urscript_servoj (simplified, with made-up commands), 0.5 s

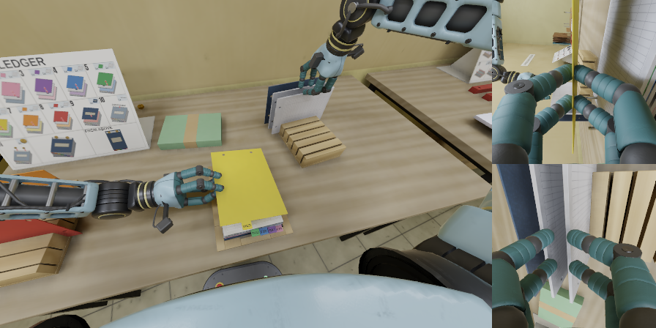R joints -42 133 46 87 -65 70 19, 573 -298 170, 31 5 -95, -94 -15 -31, 12, tips 18 -27 131, 19 1 127, -19 2 127, -19 -27 131. L joints -52 133 18 134 63 44 15, 331 20 101, 5 -100 -6, -6 6 -100, 0, tips 18 5 130, 19 -6 130, -19 -6 130, -19 5 130. Torso joints 605. Base. Camera 126 -13 446, 58 -10 -80, -18 -98 0
right: servoj([-0.7336, 2.3172, 0.8061, 1.5138, -1.1384, 1.2241, 0.3256])
right: rq_move(228)
right: set_thumb([0.018, -0.027, 0.131])
right: set_index([0.019, 0.001, 0.127])
right: set_middle([-0.019, 0.002, 0.127])
right: set_ring([-0.019, -0.027, 0.131])
left: servoj([-0.9071, 2.3173, 0.3153, 2.3447, 1.0921, 0.7741, 0.2591])
left: rq_move(255)
left: set_thumb([0.018, 0.005, 0.130])
left: set_index([0.019, -0.006, 0.130])
left: set_middle([-0.019, -0.006, 0.130])
left: set_ring([-0.019, 0.005, 0.130])
set_torso([0.605])
set_base([0.000, 0.000, 0.0000])

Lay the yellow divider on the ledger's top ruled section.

right: servoj([-0.7330, 2.3164, 0.8058, 1.5149, -1.1387, 1.2241, 0.3259])
right: set_middle([-0.019, 0.003, 0.128])
left: servoj([-1.0320, 2.3221, 0.3498, 2.2934, 1.0850, 0.8285, 0.2087])
left: set_thumb([0.018, -0.015, 0.119])
left: set_index([0.019, 0.027, 0.106])
left: set_middle([-0.019, 0.026, 0.107])
left: set_ring([-0.019, -0.025, 0.107])
set_base([0.000, 0.000, -0.0001])
